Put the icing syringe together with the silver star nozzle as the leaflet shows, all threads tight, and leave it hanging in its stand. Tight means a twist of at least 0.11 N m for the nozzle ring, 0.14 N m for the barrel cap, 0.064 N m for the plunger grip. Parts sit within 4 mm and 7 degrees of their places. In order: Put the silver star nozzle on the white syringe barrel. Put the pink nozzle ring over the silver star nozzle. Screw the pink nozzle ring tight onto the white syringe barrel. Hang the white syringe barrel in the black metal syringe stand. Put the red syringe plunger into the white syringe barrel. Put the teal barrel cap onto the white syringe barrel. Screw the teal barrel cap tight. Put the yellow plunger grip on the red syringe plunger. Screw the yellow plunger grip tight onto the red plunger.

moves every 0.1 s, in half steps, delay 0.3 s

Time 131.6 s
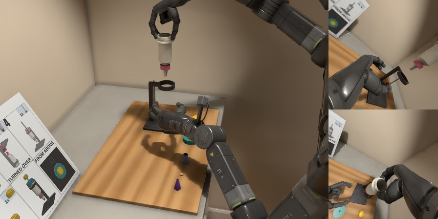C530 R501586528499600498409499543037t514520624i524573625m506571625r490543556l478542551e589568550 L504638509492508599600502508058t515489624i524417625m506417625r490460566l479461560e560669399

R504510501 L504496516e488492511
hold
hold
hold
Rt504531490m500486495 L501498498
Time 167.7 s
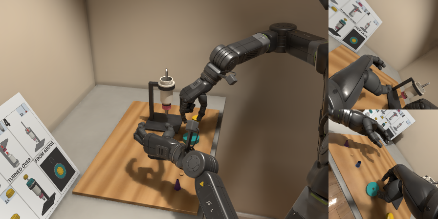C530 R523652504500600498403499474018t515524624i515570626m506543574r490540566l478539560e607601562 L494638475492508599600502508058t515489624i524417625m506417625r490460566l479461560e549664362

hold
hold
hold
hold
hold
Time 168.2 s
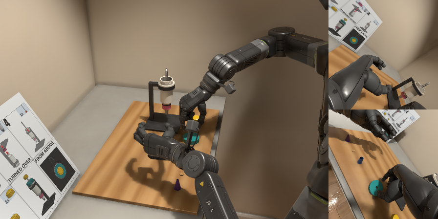C530 R522658504500600498403499474018t515524624i515570626m506543574r490540566l478539560e607603562 L494638475492508599600502508058t515489624i524417625m506417625r490460566l479461560e549664362

L501498496
R502498501
hold
L501498498
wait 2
Rt500496501i500505501m500500504
Rt500486502i500515502m499505523
Rt500473501i503527500m499528544
Rt501470498i507528497m499552544
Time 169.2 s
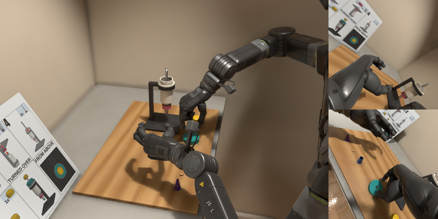C530 R522658504500600498403499474018t515524624i515570626m506543574r490540566l478539560e607603562 L494638475492508599600502508058t515489624i524417625m506417625r490460566l479461560e549664361

Rt501478496i505519497m501552527
Ri505510498m501538508
Rt500495499m501518501
Ri502501500
hold
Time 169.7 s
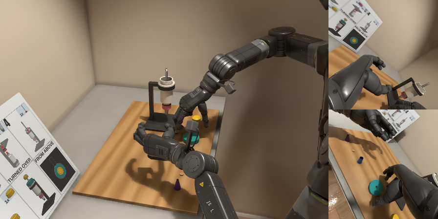C530 R522658504500600498403499474093t515491624i521604625m505594625r490540566l478539560e607603562 L494638475492508599600502508058t515489624i524417625m506417625r490460566l479461560e549664361

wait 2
R501500498t500509501i500497501m500496499
R501504498t500514501i500491501m500491499
R501508498t500515501i500489501m500489500
R502512501t500506500i500488500m500488500
R500514500t500504500i500496499m500495500
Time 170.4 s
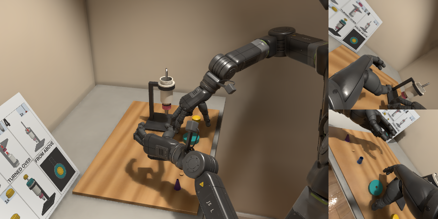C530 R522658504500600498403499474096t515492624i523604625m506604625r490540566l478539560e607603562 L494638475492508599600502508058t515489624i524417625m506417625r490460566l479461560e549664361

R499516502i500496500m500495500
R500516500502500499500
R500516500
R501516498
R501516498
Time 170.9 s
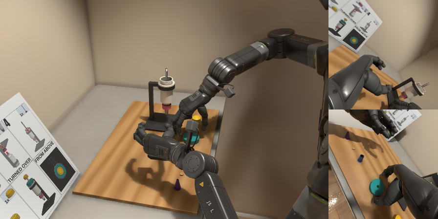C530 R522662505500600498403499474072t515504624i523591625m506591625r490540566l478539560e607605561 L494638475492508599600502508058t515489624i524417625m506417625r490460566l479461560e549664361

R501516498
R500514500
R501508498
R501502498
R501500498
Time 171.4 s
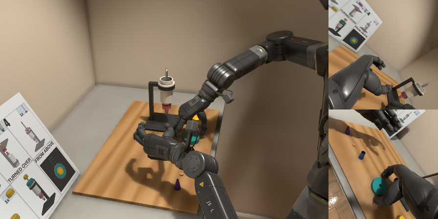C530 R522667505501600499403500474071t515504624i523590626m506590625r490540566l478539560e606607561 L494638475492508599600502508058t515489624i524417625m506417625r490460566l479461560e549664361

hold
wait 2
Rt500506500i500496500m501495500
R503498497
Ri500496500m500495500
Rt500505500i500496500m500495500
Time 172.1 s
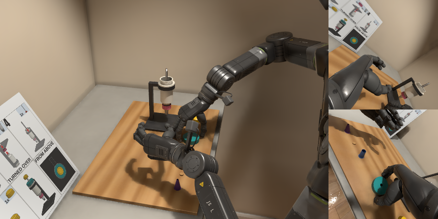C530 R522668505501600499403500474070t515504624i523590626m506589625r490540566l478539560e606607561 L494638475492508599600502508058t515489624i524417625m506417625r490460566l479461560e549664361

Rt500505500i500496500m500495500
Ri501496500m500495500
Rt500504500i501495500m500495500
Rt500499500i500495500m500500499
Ri500499500m500501500
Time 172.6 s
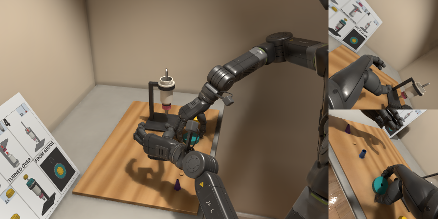C530 R522668505501600499403500474054t515513624i523583626m506581625r490540566l478539560e606607561 L494638475492508599600502508058t515489624i524417625m506417625r490460566l479461560e549664361

Rt500506500i499499500m500497500
Rt500513499i499497499m500494499r500500497l501501498
Rt501517498i499494499m500492498
Rt501515498i500493499r500500497l501501497
Rt501515498i500492499m500492498r500500497
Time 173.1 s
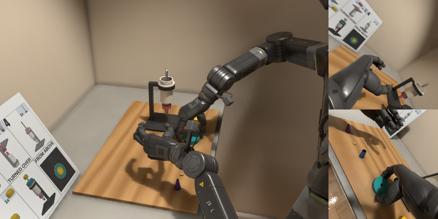C530 R522668505501600499403500474052t515513624i524580626m506579626r490540566l478539560e606607561 L494638475492508599600502508058t515489624i524417625m506417625r490460566l479461560e549664361

Rl501500498
Rr500500497l500500498
hold
Rr500501497l500500498
hold
Rr500501498l500501498
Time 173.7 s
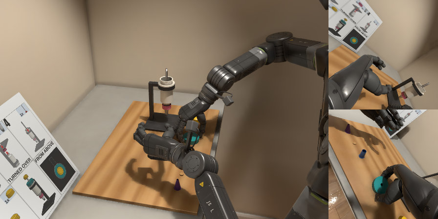C530 R522668505501600499403500474050t515514624i524580625m507579625r490540560l478540554e606607561 L494638475492508599600502508058t515489624i524417625m506417625r490460566l479461560e549664361

hold
Rr500501498l500501498
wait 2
R500488500i499493500r500502499l500501499
R500478500
R501466498
R502458499
R502450499e501472504
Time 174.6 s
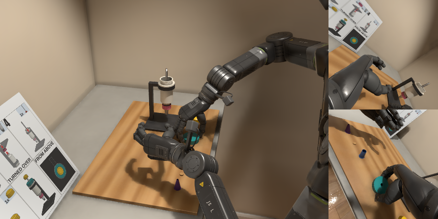C530 R522667505500600499403500474050t515514624i524580625m507579625r490542556l478542551e606607561 L494638475492508599600502508058t515489624i524417625m506417625r490460566l479461560e549664361

R501448498500498500500
R501446498
R501446498500498500500
R501446498500498500500
R501446498500496500500
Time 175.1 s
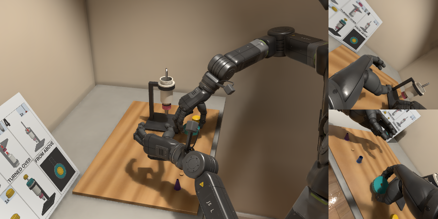C530 R522656505500600499404500473050t515514624i524580626m507579625r490543556l478542551e606601562 L494638475492508599600502508058t515489624i524417625m506417625r490460566l479461560e549664361

R499448498500496500500
R498448499498496499500
R500448500498494499500
R499448502500494500500
R500448500500494500500e498474499
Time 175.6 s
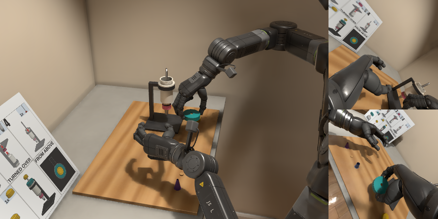C530 R521642504500600499404500471050t515514624i524580626m507579625r490543556l478542551e606596562 L494638475492508599600502508058t515489624i524417625m506417625r490460566l479461560e549664361

R499446498500492500500
R499444498500492500500
R499446498500490500500 L502498501
R498448499500490500500 L503496505
R498450501500488500500 L506496514
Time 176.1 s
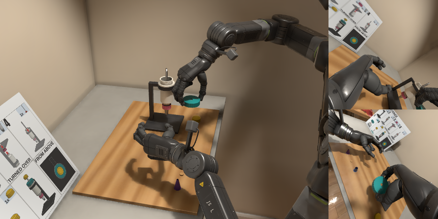C530 R521629505500600498406500465050t515514624i524580626m507579625r490543556l478542551e606590562 L494638475492508599600502508058t515489624i524417625m506417625r490460566l479461560e549664361

R495448503500486500500 L510496524
R492450506500484500500 L512496531
R488452511499482502500 L512496535
R487458517500482500500 L512498537
R487464517500480500500e485486493 L511498539e502506540
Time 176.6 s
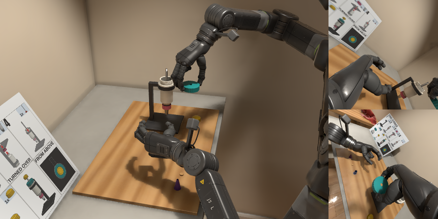C530 R520616505501600498411500455050t515514624i524580626m507579625r490543556l478542551e603586561 L495638478492508599600502508058t515489624i524417625m506417625r490460566l479461560e549665366

R484468518500480500500 L511500539e502504540
R485472521502480501500 L513500540e504504541
R485476521502478501500 L513498540e506506544
R485482523500478500500 L511496539e504504541
R483486522500480500500 L511498539e504502541
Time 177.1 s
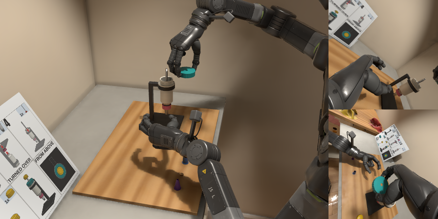C530 R516607510501600498420499440050t515514624i524580626m507579625r490543556l478542551e599583559 L498638489492508599600502508058t515489624i524417625m506417625r490460566l479461560e550667377

R480488523500480500500 L509498538
R480490523500478500500 L507496538
R482492524500478500500 L508496536
R483494522502480501500 L510498536
R483494522502480501500 L510500536
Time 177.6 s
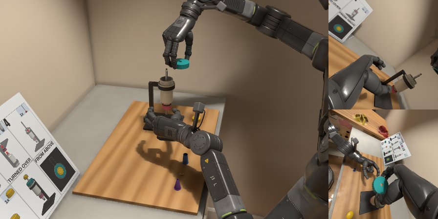C530 R511603517501600498433499426050t515514624i524580626m507579625r490543556l478542551e593583556 L500638500492508599600502508058t515489624i524417625m506417625r490460566l479461560e551668388

R483494522502480501500 L509500538
R484496524500480500500 L509500538e503494539
R484500526500478500500 L509498540e501490538
R484506526500478500500 L507498540e492486533
R483512522502480501500 L505498539e485484529
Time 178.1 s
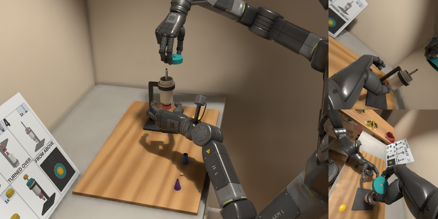C530 R507602524501600499448499415050t515514624i524580626m507579625r490543556l478542551e585583551 L502638510492508599600502508058t515489624i524417625m506417625r490460566l479461560e554667398

R487520517502484501500m499493499 L504500535e482484526
R490524512502488501500 L502498528e485486523
R496522507 L501498519e487488515
R500516500 L500498513e486490510
R501506496500500500500 Le490492505
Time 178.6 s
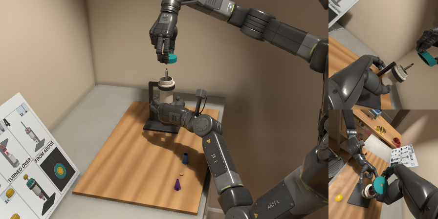C530 R502606530501600499464499407050t515514624i524580626m506579625r490543556l478542551e578583546 L503639521492508599600502508058t515489624i524417625m506417625r490460566l479461560e551664405

R501500496
hold
L501498498
hold
hold
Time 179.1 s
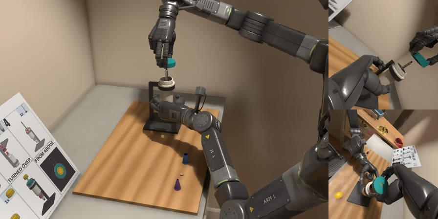C530 R502609531501600499465499406050t515514624i524580626m506579625r490543556l478542551e578584546 L503639523492508599600502508058t515489624i524417625m506417625r490460566l479461560e549662406

R501498498 L502496499
R501500496 L502496501e487494500
R499504496 L501496502e481490501
R499504496 L499498502e481490501
R501506496502500499500 L501498504e485490502
R501506496 L501498504e484490504
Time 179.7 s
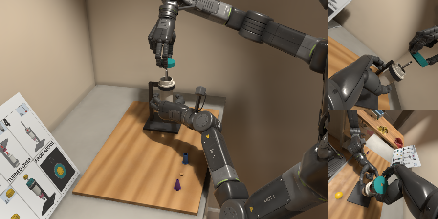C530 R502609531501600499465499406050t515514624i524580626m506579625r490543556l478542551e578585546 L503639524492508599600502508058t515489624i524417625m506417625r490460566l479461560e547661406

R501506496 L501496504e486488504
R499506496 L501498504e486488504
R501506498 L500498506e486488504
R501508498 L501498504e484490504
R501508496t500515498 L501498504e484490504
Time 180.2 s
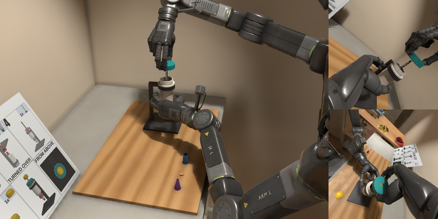C530 R501612531502600500465500406050t515514624i524580626m506579625r490543556l478542551e578585546 L503639526492508599600502508058t515489624i524417625m506417625r490460566l479461560e544659407

R501508496 L501498504e486488504
R501506496 L500496506e486486506
R503506497 L501498504e486488504
R503506497 L501498504e486488504
R501504496 L501498504e488488505
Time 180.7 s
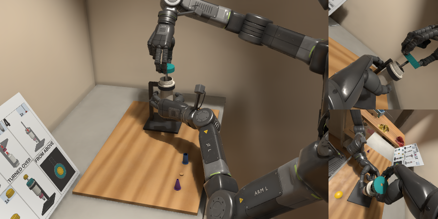C530 R501614531502600500465500406050t515514624i524580626m506579625r490543556l478542551e578587547 L503639528492508599600502508058t515489624i524417625m506417625r490460566l479461560e540656407

R501502496 Le493492504
R501502498 L500498500
hold
hold
hold
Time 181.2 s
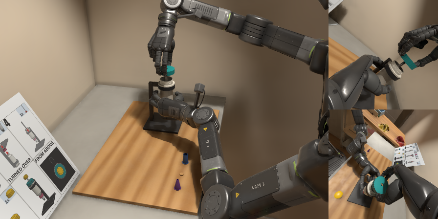C530 R501616530502600500465500406050t515514624i524580626m506579625r490543556l478542551e579588547 L503639529492508599600502508058t515489624i524417625m506417625r490460566l479461560e538654408

hold
hold
R504498495
hold
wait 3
R501498496
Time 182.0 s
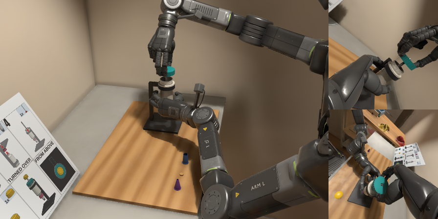C530 R501616530502600500465500406050t515514624i524580626m506579625r490543556l478542551e579588547 L503639529492508599600502508058t515489624i524417625m506417625r490460566l479461560e538654408

R501500496
R501502496
R501504496
R501504496
R501504496
R501502498
R501502498
R501502496
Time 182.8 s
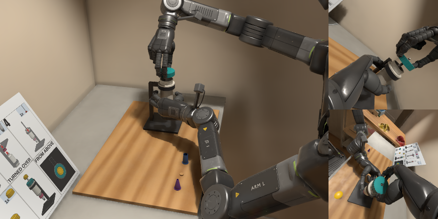C530 R501618530502600500465500406050t515514624i524580626m506579625r490543556l478542551e579589548 L503639529492508599600502508058t515489624i524417625m506417625r490460566l479461560e538654408

R501504496
R501504498
R501504498
R501504498
hold
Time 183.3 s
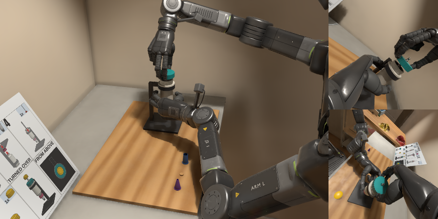C530 R501619530502600500465500406050t515514624i524580626m506579625r490543556l478542551e579590548 L503639529492508599600502508058t515489624i524417625m506417625r490460566l479461560e538654408

R502502499
R502502499
R503502497
hold
hold
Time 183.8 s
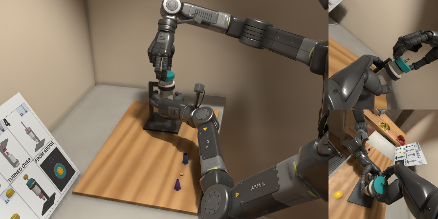C530 R501621530502600500465500406050t515514624i524580626m506579625r490543556l478542551e579590548 L503639529492508599600502508058t515489624i524417625m506417625r490460566l479461560e538654408

R501498496
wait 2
L501498498t500494500i500505500m500505500
hold
L500496500i500505500
Lt500496500i500505500m500504500
Lt500496500i500505500m500504500
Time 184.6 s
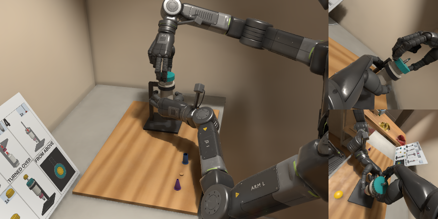C530 R501621530502600500465500406050t515514624i524580626m506579625r490543556l478542551e579591548 L503639529492508599600502508053t515487624i524419625m506419625r490460566l479461560e538654408

L501498496i500505500m500504500
Lt500496500i500505500m500504500
Lt500495500i500503500m500502500
Lt501481496i499509498m500508498r500500498l500499498
Lt503468490i498515496m499514495r500500497l500500497
Lt503464488i498518495m499517494r500500497
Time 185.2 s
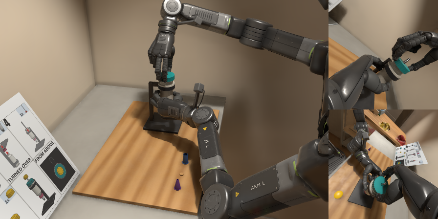C530 R501621530502600500465500406050t515514624i524580626m506579625r490543556l478542551e579591548 L502639530492508599600502508041t515482625i524426626m506425625r490460566l479461559e538654408

Lt503464487i498520495m499518494r500500497l501500497
Lr500500497
Lr500500497l501499498
Lr500500497l500500498
hold
L499498496r500499497l500500498
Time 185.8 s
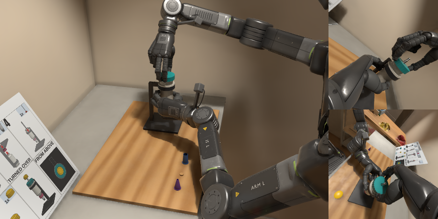C530 R501621530502600500465500406050t515514624i524580626m506579625r490543556l478542551e579591548 L503639530492508599600502508038t515479624i524426625m506426625r490460561l479461555e538654409

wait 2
R501498498501500498500 Lr500499499l500499499
hold
R500498500
R500500500502500501500 L499498496r499499499l500499499
R501502498
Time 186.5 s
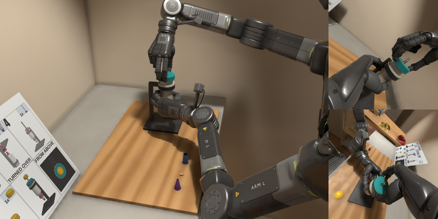C530 R501621530503600500465501406050t515514624i524580626m506579625r490543556l478542551e579590548 L503639530492508599600502508038t515479624i524426625m506426625r490459557l479460552e538654408

hold
R502502499
hold
R501500498
R501500498
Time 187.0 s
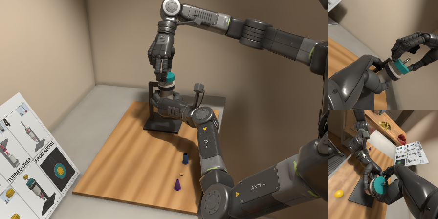C530 R501622531503600500465501406050t515514624i524580626m506579625r490543556l478542551e579591548 L503639530492508599600502508038t515479624i524427625m506426625r490458556l478459551e538654408

Ri499492499m501493499
R501500498
R501500498
R501502496
hold
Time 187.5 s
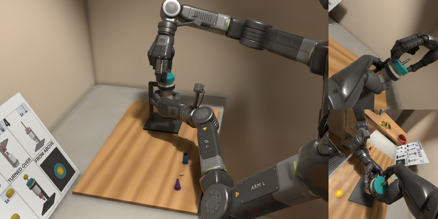C530 R501623531503600500465501406050t515514624i524580626m506579625r490543556l478542551e579591548 L502639530492508599600502508038t515479624i524427625m506426625r490458556l478459551e538654408

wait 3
R501500496
hold
R503502497
hold
R501504498
hold
hold
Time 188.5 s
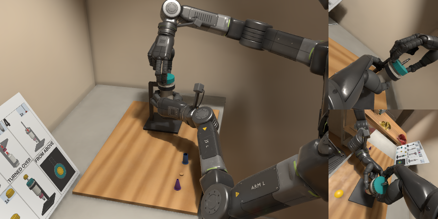C530 R501623531502600500465501406050t514514624i523580625m507579625r490543556l478542551e579592548 L502639530492508599600502508038t515479624i524427625m506426625r490458556l478459551e538654408

R502502499501506498500
R502502499501516498500t502515498
R502504499500526500500
R501502498500534500500e533502523
R501502498500538500500
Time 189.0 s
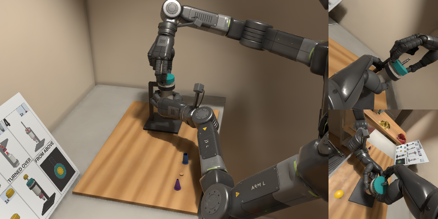C530 R501624531503600500461501408050t514514624i523580625m507579625r490543556l478542551e580592549 L502639530492508599600502508038t515479624i524427625m506426625r490458556l478459551e538654409

R501502498500538500500
R501502498500538500500
R501502498500540500500
R501502496500540500500
R501502496500538500500
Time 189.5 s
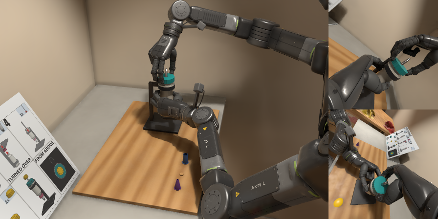C530 R501624531503600499434501425050t515514624i524580625m507579625r490543556l478542551e588592554 L502639530492508599600502508038t515479624i524427625m506426625r490458556l478459551e538654408

R501502496500538500500e528490513
R501502496500538500500
R501500496500540500500
R501502496500540500500
R501502496500538500500
